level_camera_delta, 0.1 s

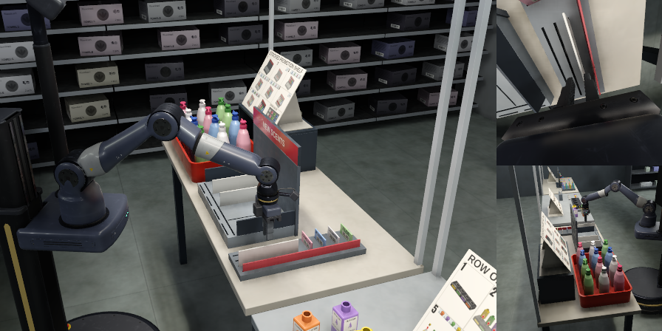R 56 899 1393, 1 100 0, 32 0 -95, 20. Base. Camera 1799, 0 43 90, 100 1 0

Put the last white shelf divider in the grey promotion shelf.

R501511494500500500500 B500500500
